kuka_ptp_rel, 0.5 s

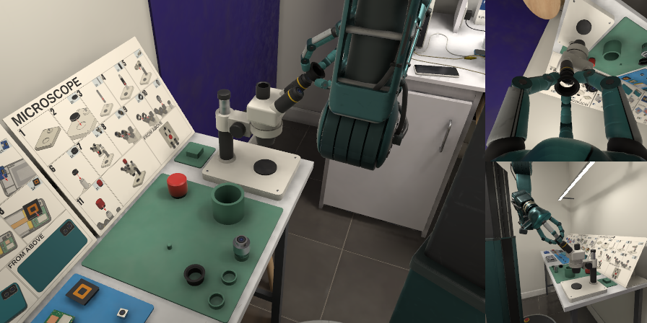R joints 72 -14 132 29 -75 -158, 300 -203 282, 60 23 -76, -27 96 7, 27, tips 0 -20 151, 20 11 151, -19 11 151. Torso joints 843. Base. Camera -138 462 677, 55 -55 -63, -72 -69 -1

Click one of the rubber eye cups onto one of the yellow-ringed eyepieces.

PTP_REL {A1 -3.04, A2 -0.64, A3 -2.23, A4 -1.66, A5 3.81, A6 1.16}
GRIP(12.1)
SET_middle({middle_x 0.0, middle_y -1.0, middle_z 0.0})
